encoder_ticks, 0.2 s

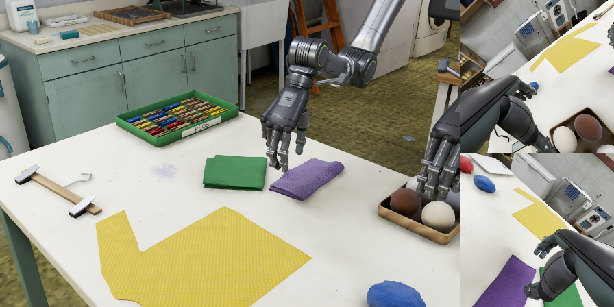R joints 38 4 81 7 -83 2, 766 -169 92, -6 0 -100, 98 16 -6, 67, tips 18 14 148, 28 98 149, 8 98 149, -12 47 79, -26 47 71. L joints 34 -1 100 -5 -96 9, 713 160 158, 0 0 -100, -100 0 0, 114, tips 18 13 147, 25 -124 148, 5 -125 149, -15 -125 145, -33 -123 122. Torso joints 882. Camera 1521 433 614, -60 -65 -47, -73 69 -2
2479,2092,2965,2124,1104,2072,67,18,14,148,28,98,149,8,98,149,-12,47,79,-26,47,71,2438,2034,3187,1992,955,2148,114,18,13,147,25,-124,148,5,-125,149,-15,-125,145,-33,-123,122,882

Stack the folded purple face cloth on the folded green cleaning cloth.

2462,2072,2944,2073,1135,2112,67,18,14,148,28,98,149,8,98,149,-12,48,78,-25,47,70,2438,2033,3187,1992,956,2148,114,18,13,147,25,-124,148,5,-125,149,-15,-125,145,-33,-123,122,882
